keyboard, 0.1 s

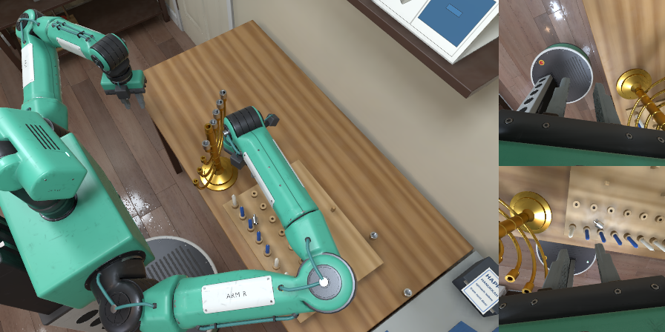R -32 874 466, 0 100 1, 80 0 -61, 37. L -374 864 689, 0 100 0, 100 0 4, 34. Base. Camera 1146, -3 88 48, 100 3 0

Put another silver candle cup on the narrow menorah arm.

R> d19 f10 s11 e1 z3
